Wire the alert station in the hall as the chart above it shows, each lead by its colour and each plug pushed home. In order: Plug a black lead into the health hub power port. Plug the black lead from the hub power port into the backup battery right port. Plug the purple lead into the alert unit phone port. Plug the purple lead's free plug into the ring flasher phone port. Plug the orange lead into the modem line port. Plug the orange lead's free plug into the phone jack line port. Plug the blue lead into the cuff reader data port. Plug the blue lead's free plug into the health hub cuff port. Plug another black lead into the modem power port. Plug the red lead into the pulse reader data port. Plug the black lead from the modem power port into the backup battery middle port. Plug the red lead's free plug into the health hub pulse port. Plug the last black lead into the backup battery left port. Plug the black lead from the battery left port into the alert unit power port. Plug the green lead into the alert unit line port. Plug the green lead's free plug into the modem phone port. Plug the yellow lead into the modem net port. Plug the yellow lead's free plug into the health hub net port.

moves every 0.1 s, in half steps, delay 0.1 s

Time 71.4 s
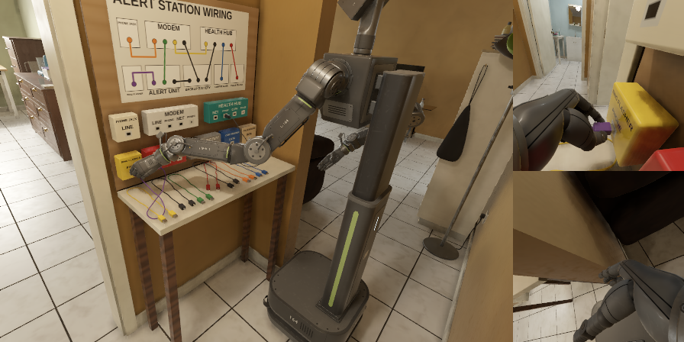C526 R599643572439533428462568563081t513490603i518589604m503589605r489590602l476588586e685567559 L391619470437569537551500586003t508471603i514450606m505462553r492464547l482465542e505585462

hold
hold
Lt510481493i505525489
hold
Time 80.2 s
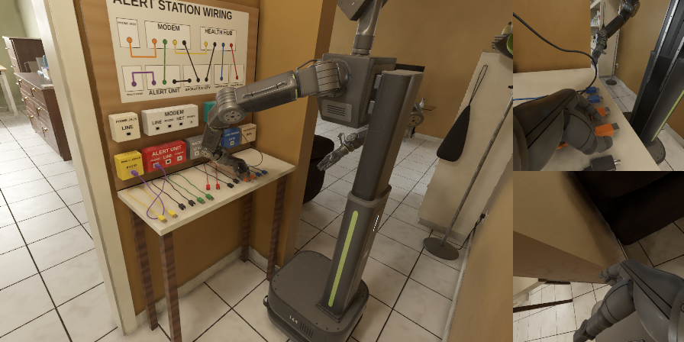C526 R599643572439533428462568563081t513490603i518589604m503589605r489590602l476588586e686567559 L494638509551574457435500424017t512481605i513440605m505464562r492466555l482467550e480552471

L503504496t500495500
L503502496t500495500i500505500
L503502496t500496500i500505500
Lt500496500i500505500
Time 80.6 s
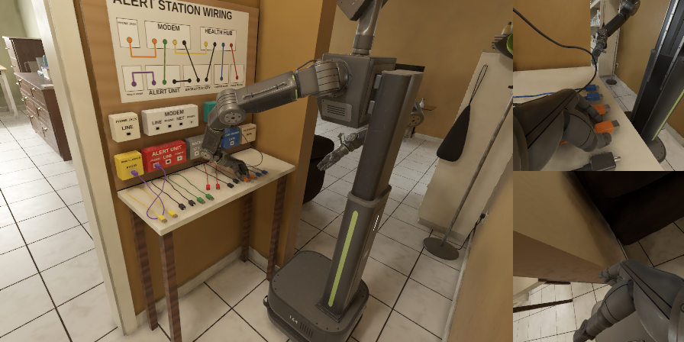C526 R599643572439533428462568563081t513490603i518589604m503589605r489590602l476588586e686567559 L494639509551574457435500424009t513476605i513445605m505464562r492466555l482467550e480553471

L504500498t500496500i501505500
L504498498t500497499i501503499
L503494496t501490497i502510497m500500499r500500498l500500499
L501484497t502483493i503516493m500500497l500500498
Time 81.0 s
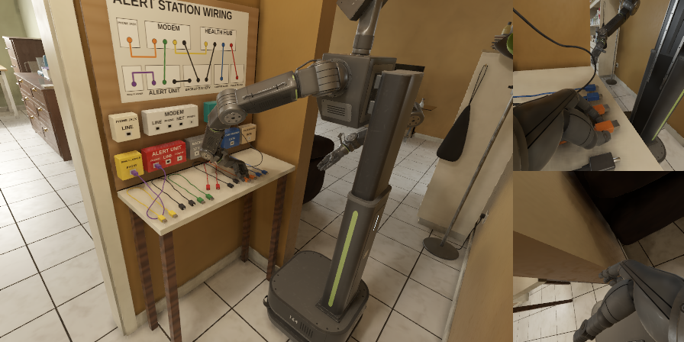C526 R599643572439533428462568563081t513490603i518589604m503590605r489590602l476588586e686567559 L494639509551574457435500424005t513474605i513448606m505464562r492466555l482467550e480553471

L501474497t502481492i503518492r500500497l501500498
L500462500t502481493i503519492m500500497l501500498
L500458500m500500497r500500498l501499498
L500468500i498519492r500500498
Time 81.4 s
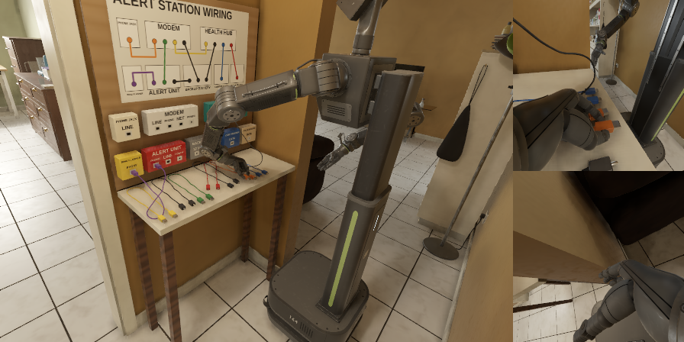C526 R599643572439533428462568563081t513490603i518589604m503589605r489590602l476588586e686567559 L494635509551575457435500424003t512472604i518449605m505463559r492466553l482467548e479549469

Lt507483494i492518492m500500497r500500498l500500498
Lt511485494i493518491r500500498l500500498
hold
Lt513483493i498519491m500500498r500500498l500500498
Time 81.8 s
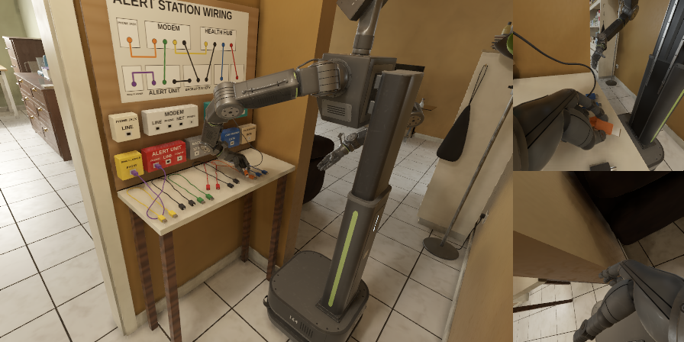C526 R599643572439533428462568563081t513490603i518589604m503589605r489590602l476588586e686567559 L494631509551574457435500424000t508470603i519450605m505463555r492466550l482467545e478547467

L502498499i503516494r500499498l500499498
Lt503479492i503515494m500499498
Lt499480493
Lt497482494i503517493r499499499
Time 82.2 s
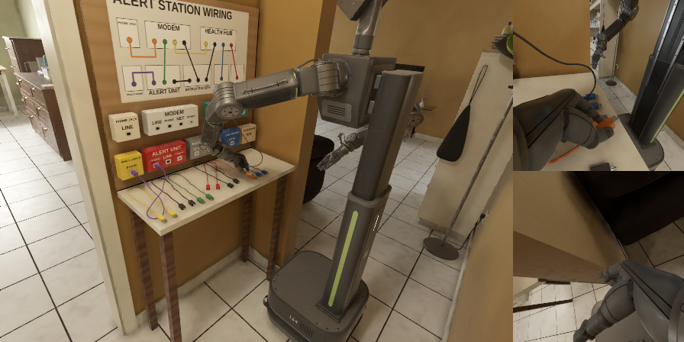C526 R599643572439533428462568563081t513490603i518589604m503589605r489590602l476588586e686567559 L494631509551574457435500424003t520472604i513450605m506463553r492466548l482466543e478547467

hold
Lt496483493i502519492
hold
hold
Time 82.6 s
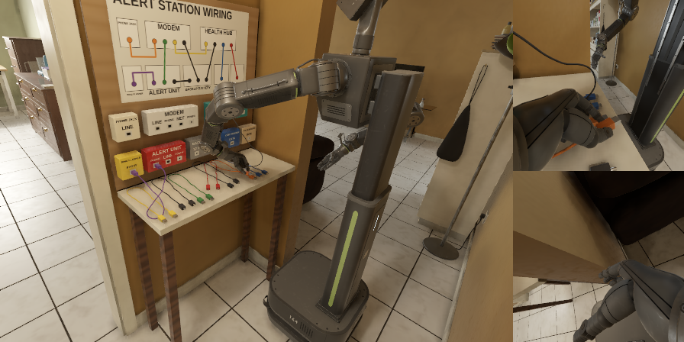C526 R599643572439533428462568563081t513490603i518589604m503589605r489590602l476588586e686567559 L494631509551574457435500424003t518472604i514449605m506462553r491465547l482465543e478547467

hold
L496464497512494503500
L493426494526490503500t499484494i503517493r500499499
L488386488537484507500t499485495i503516494
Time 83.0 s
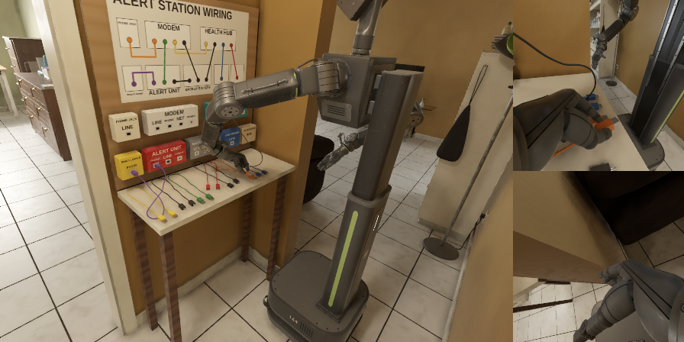C526 R599643573439533428462568563081t513490603i518589604m503589605r489590602l476588586e686567559 L494630509551575459436501423003t516472604i513449605m506462553r491465547l482465543e478545466

L483366477541478512500t498486495
L474364450533472522500i502515494
L471380423519470531500t499486495
L466414419497486546500i503514495
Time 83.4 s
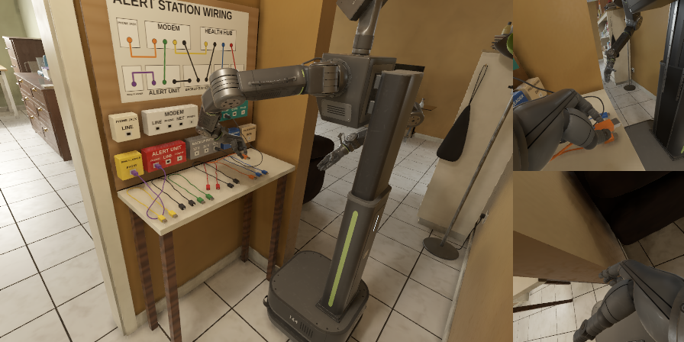C526 R599643572439533428462568563081t513490603i518589604m503589605r489590602l476588586e686567559 L490608506547587483445514417004t514472604i513449605m506462553r491464547l482465543e480532441

L464448428477506555500t500487496
L454482435465524563500
L442506432461532563500i501514495
L420516418463530562500
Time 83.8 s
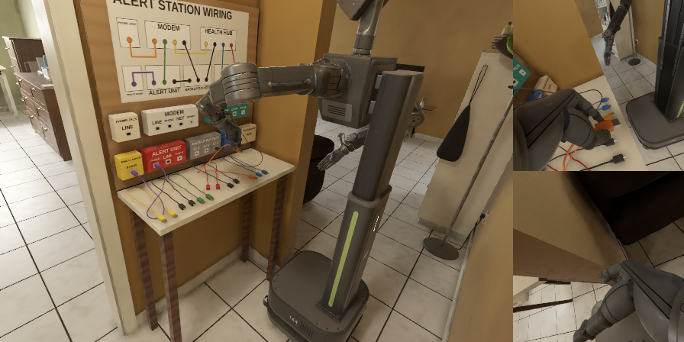C526 R599643572439533428462568563081t513490603i518589604m503589605r489590602l476588586e686567559 L483597492517596477445490417004t513472604i514449605m506462553r491464547l482465543e490527423

L401518403465522558500i501513495
L395516388470512554500
L395514379471508551500
L401510374471512551500
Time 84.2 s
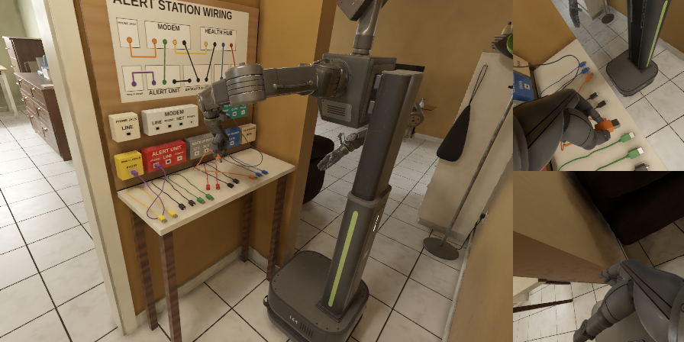C526 R599643572439533428462568563081t513490603i518589604m503589605r489590602l476588586e685567559 L465600474479588457445453431004t513473604i513449605m506462553r491464547l482465543e494527418

L410506379474520552500
L430502403476538553500
L449498429478554552500
L466494456482568551500e560510454
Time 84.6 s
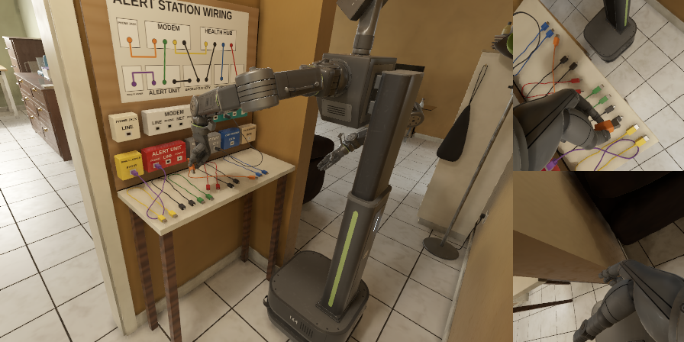C526 R599643572439533428462568563081t513490603i518589604m503589605r489590602l476588586e686567559 L448601453449569449456428446004t513473604i513449605m506462553r491464547l482465543e501528411

L478488473485574549500
L486480480488576545500
L493472481486578542500
L501462484485580538500
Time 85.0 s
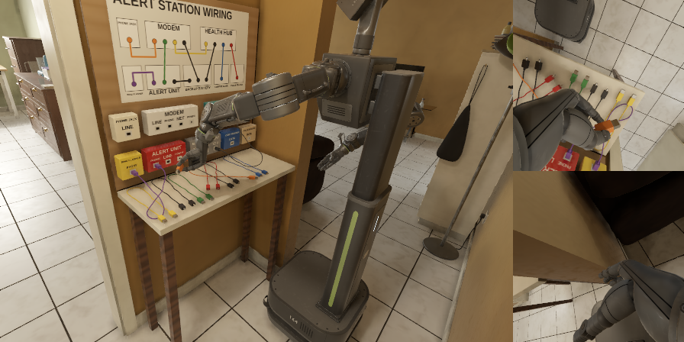C526 R599643572439533428462568563081t513490603i518589604m503589605r489590602l476588586e685567559 L442599447414544474463411472004t513473604i513449605m506462553r491464547l482465543e513529403

L507454488479580536500e584488463
L511448495476580533500e576478469
L511444499471578531500e561462480
L511442504463574529500e541440488
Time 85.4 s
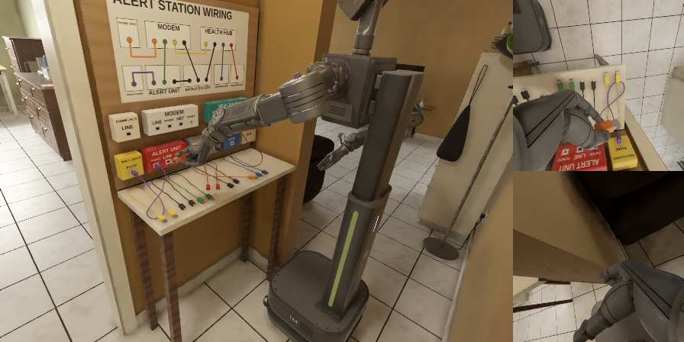C526 R599643572439533428462568563081t513490603i518589604m503589605r489590602l476588586e686567559 L442590446404523518477403499004t513473604i513449605m506462553r491464547l482465543e528527396

L508442507457572527500
L503444512451570523500
L500448518445566519500
L492456526440562517500
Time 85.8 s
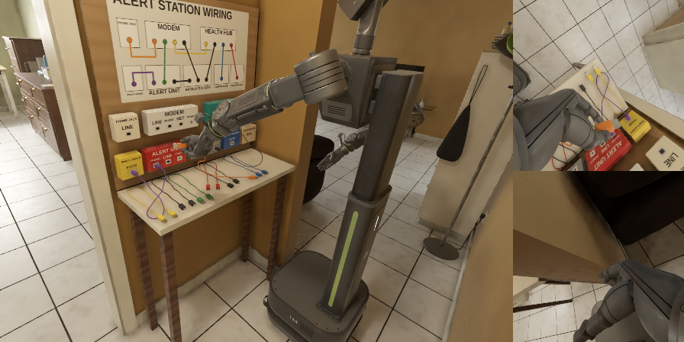C526 R599643572439533428462568563081t513490603i518589604m503589605r489590602l476588586e685567559 L444580448418518555499405530004t513473604i513449605m506462553r491464547l482465543e532514395

L486464535436558514500
L477474546433554514500
L472480553432552514500
L469492561430550515500
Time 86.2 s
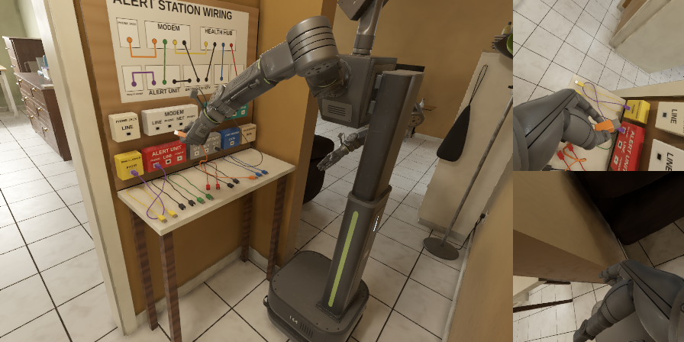C526 R599643572439533428462568563081t513490603i518589604m503589605r489590602l476588586e685567559 L442573455440538571525425561004t513473604i513449605m506462553r491464547l482465543e525502400

L465500567428548516500
L460510570426542517500
L455516570425538520500
L451522565425532524500
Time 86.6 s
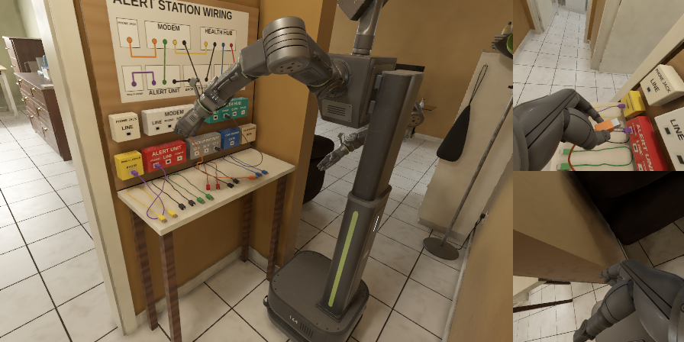C526 R599643572439533428462568563081t513490603i518589604m503589605r489590602l476588586e685567559 L436574466457565563552460576004t513473604i513449605m506462553r491464547l482465543e512504406

L448526560429528527500
L448528558439522526500t503486496i502512496
L448526558454514524500
L449522557473506517500
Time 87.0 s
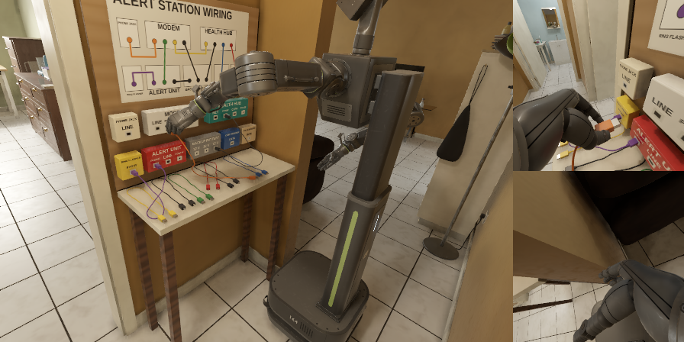C526 R599643572439533428462568563081t513490603i518589604m503589605r489590602l476588586e685567559 L427579476457582537569503572004t513473604i513449605m506462553r491464547l482465543e497522414

L454516553
L470508534498500505500
Lt500487495i502513495
L499498503
